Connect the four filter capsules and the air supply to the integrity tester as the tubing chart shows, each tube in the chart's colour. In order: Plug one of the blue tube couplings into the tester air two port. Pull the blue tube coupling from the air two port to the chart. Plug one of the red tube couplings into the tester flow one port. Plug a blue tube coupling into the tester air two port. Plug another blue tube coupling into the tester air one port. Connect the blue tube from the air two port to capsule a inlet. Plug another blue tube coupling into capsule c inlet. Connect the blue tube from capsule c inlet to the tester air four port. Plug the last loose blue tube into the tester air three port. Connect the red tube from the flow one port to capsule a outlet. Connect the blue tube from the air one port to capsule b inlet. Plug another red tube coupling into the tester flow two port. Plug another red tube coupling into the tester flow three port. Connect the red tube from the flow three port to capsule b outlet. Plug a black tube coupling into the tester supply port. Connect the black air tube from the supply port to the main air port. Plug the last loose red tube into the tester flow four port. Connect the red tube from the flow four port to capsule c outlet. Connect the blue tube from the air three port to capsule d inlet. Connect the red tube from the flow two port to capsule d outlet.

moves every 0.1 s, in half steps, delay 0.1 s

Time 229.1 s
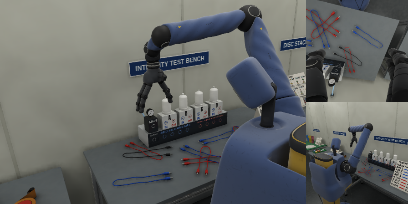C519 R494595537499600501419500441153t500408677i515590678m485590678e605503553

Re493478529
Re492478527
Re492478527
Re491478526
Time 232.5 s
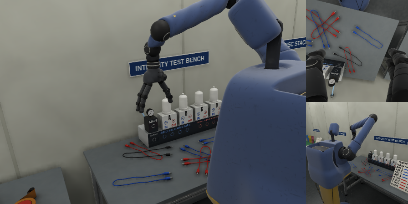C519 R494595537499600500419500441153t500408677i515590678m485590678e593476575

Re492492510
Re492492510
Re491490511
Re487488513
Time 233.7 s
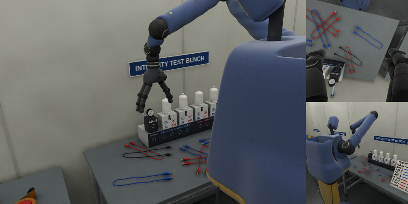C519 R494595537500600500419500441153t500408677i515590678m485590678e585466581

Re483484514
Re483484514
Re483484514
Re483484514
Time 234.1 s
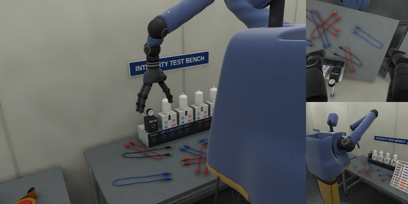C519 R494595537500600500419500441153t500408677i515590678m485590678e582462583

Re483486514
Re485486513
Re485488513
Re485488513
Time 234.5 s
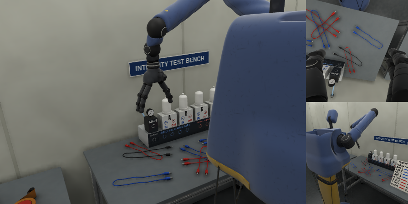C519 R494595537500600500419500441153t500408677i515590678m485590678e578458585

Re483486511
Re483486511
Re487488509
Re490492509
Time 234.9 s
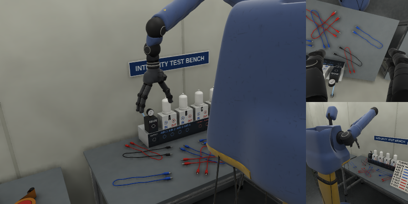C519 R494595537500600500419500441153t500408677i515590678m485590678e574455587

Re491496508
Re494494506
Re496496505
Re497498507
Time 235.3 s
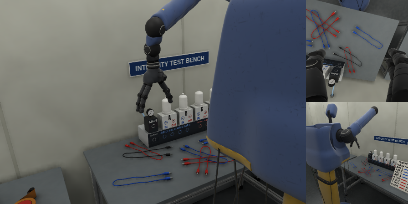C519 R494595537500600500419500441153t500408677i515590678m485590678e572452588

hold
R499496496
hold
hold
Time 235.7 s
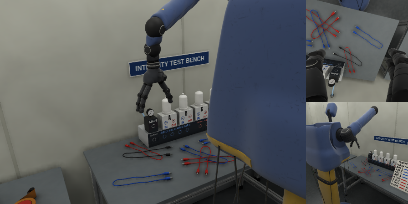C519 R494595537499600500419500441153t500408677i515590678m485590678e571452588

hold
E497501
E482505
E454514
E419524
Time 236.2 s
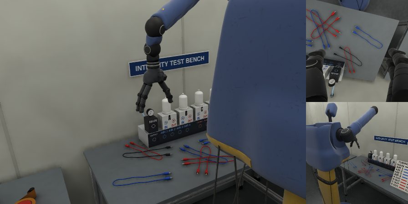C519 R494595537499600500419500441153t500408677i515590678m485590678e571452588

E388534
E365540
E355543
E358542
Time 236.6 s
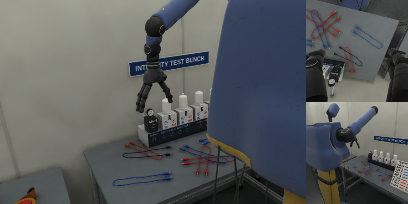C519 R494595537499600500419500441153t500408677i515590678m485590678e571452588

E375537
E404529
E440518
hold
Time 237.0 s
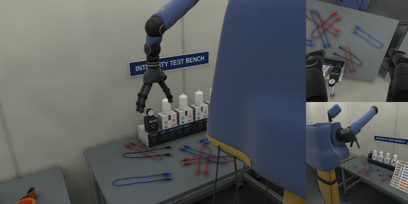C519 R494595537499600500419500441153t500408677i515590678m485590678e571452588

hold
hold
hold
hold
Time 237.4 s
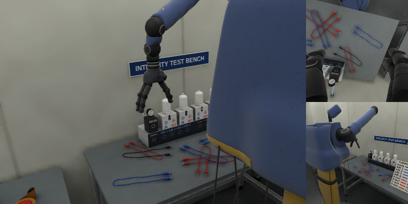C519 R494594537499600500419500441153t500408677i515590678m485590678e571452588

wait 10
R509518511t500503500i500497500m500497500
R521540528502498502500t500512500i500489500m500489500
R533566547502494502500i500488500m500488500e522542536
R540582560504492502500t500510499i500489499m500489499e524550540
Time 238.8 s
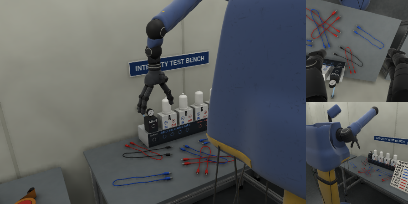C519 R496599540499600501419500441151t500413677i515586679m485586679e572455591

R544594564504492504500t500508499i500490499m500490499e530560543
R546596566504494504500t500507500i500489500m500489500e536566545
R548594566506494503500t500506500i500488500m500488500e538566543
R548594566506492503500t500506500i500488500m500488500e538570541
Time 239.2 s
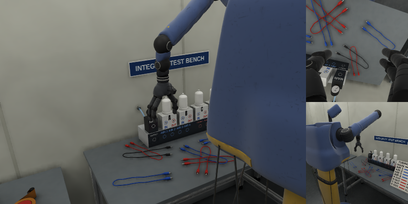C519 R505618554498600502423500437123t500426677i515571678m485571678e578466599

R548596566505492506500t500507500i500488500m500488500e546568540
R546594566505492506500t500508500i500488500m500488500
R549596568504492504500t500508500i500488500m500488500
R547596568506492503500t500509500i500488497m500488497e549572533
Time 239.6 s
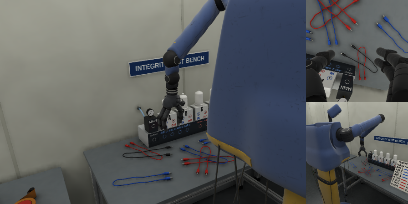C519 R515638569495600505426499432100t500434677i515556678m485556678e587479607

R547594568507492505500t500509500i500488491m500488491e547568528
R544592566505492506500t500510500i500487485m500487485e555570527
R544586560504494504500t500510500i500488486m500488486e575598531
R539578555504494504500t500511495i500489491m500489491e602620533
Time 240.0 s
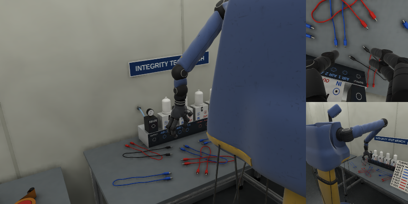C519 R524659583492599507431500428073t500444677i515539669m485539669e596494613

R530556541t500512489i500490496m500490496e593606523
R521538528502498504500t500512485i500491499m500491499
R507516511t500512486
R500504500t500510492i500496500m500496500
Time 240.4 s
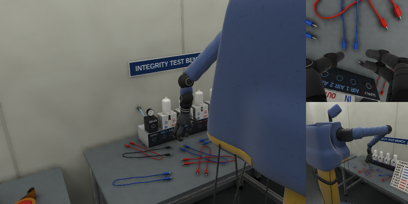C519 R531672593490599508433499426044t500460667i515527660m485527660e613513618

R498498496502500500500t500507497e516520502
Rt500505500e518520504
Rt500505500
hold
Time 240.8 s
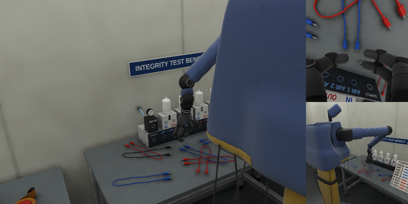C519 R531673594490599509433500426030t500470659i515523660m485523660e615516618

Rt500505499i500497499m500497499
Rt500503500i500499500m500499500
R497496494t500502499i500498499m500498499
R495494492t500500501i500501500m500501500
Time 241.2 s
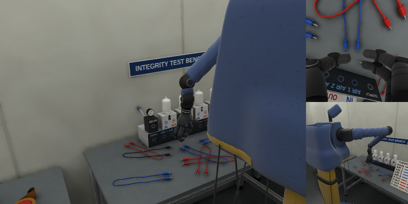C519 R532673594490599509433500426023t500476658i515521660m485521660e615516618

R497494492
hold
hold
hold
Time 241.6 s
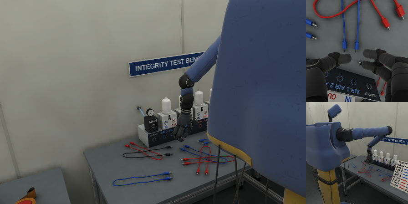C519 R531673593490599509433500426024t500476659i515522660m485522660e615516618

R499520494t500500499e510534501
R499542488e522572500
R502562484500498500500e532598497
R503566486e524590494
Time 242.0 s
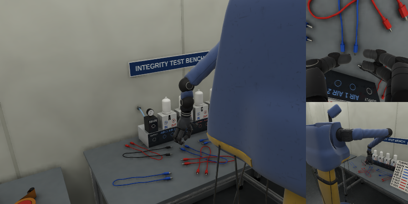C519 R531679592490599509433500426024t500476658i515522660m485522660e616523618

R503560490e503564492
R497544490
R491526487
R488514481
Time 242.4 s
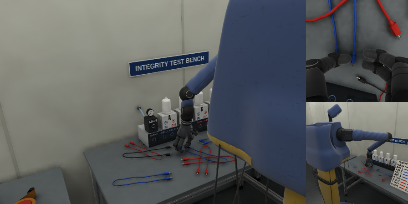C519 R531691590490599509434500425024t500476658i515522660m485522660e617536617

R489506485
R493508489
hold
hold
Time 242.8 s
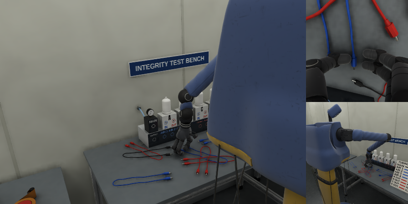C519 R529693588490599509434500425024t500476658i515522660m485522660e615539616

R500498498
hold
hold
hold
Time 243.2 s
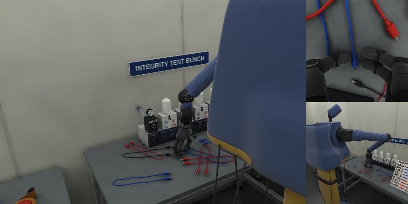C519 R529693588490599509434500425024t500476658i515522660m485522660e615540616

hold
R502496498
hold
hold
hold
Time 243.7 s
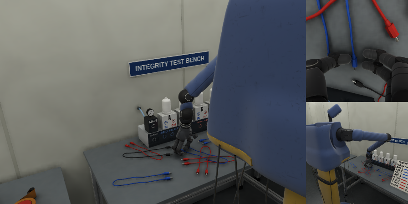C519 R529693588490599509434500425024t500476658i515522660m485522660e615539616

R498498498
R498500498
R500500498
R502502498
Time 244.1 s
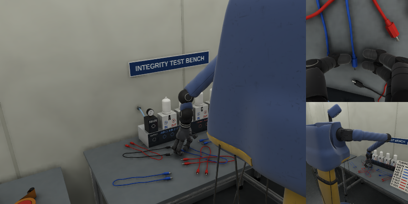C519 R529693588490599509434500425024t500476658i515522660m485522660e615540616

R500496498
Ri500501501
hold
R500498496
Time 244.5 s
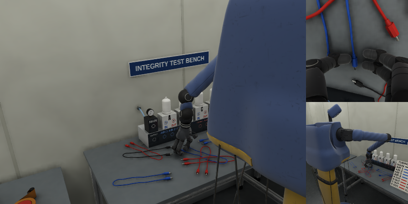C519 R529693588490599509434500425024t500476658i515522660m485522660e615540616

R500498496
hold
hold
R500498498500490500500
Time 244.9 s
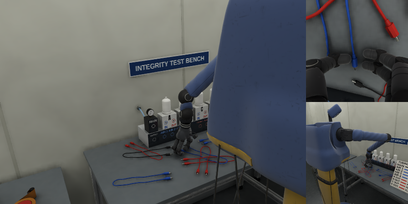C519 R529693588490599509434500425024t500476658i515522660m485522660e615540616

R500498500500480500500
R500496502502476500500e516508500
R498496502502478500500e528520499
R500498500500486500500
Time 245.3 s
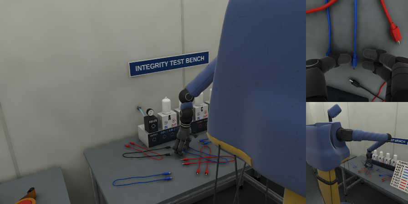C519 R529693588489599508444500417025t500476658i515523660m485522660e616540616

hold
hold
hold
hold
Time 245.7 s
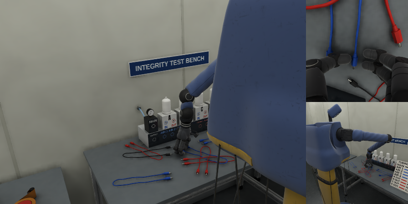C519 R529693589488599507448500415025t500476658i515523660m485522660e619541616

Rt500501500i500499500m500499500
Rt500505500i500495500m500495500
hold
Ri500495500m500495500
Rt500503500i500495500m500495500
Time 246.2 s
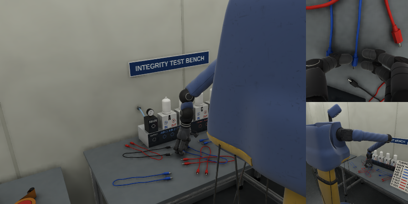C519 R529693589488599507448500415018t500479658i515519660m485519660e619541616

Ri500495500m500495500
Rt500503500i500495500m500495500
Rt500504500i500495500m500495500
Rt500499500i500495500m500500501
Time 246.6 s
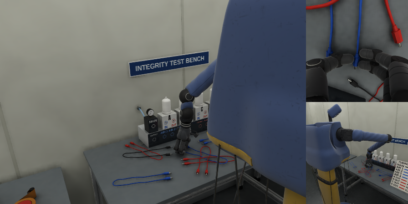C519 R529693589488599507448500415009t500482658i515514660m485513660e619541616

Ri500495500m500501500
Rt500503498i500497498m500497498
Rm500496498
hold
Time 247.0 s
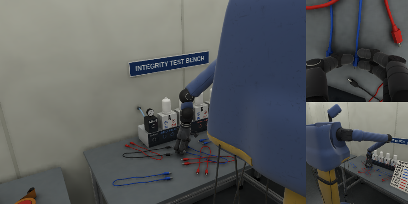C519 R529693589488599507448500415008t500481658i515510660m485513660e619541616

Rt500504499
hold
Rt500504498m500496498
Rt500505498i500497498m500495498
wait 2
Rt500506497i500496498m500494497
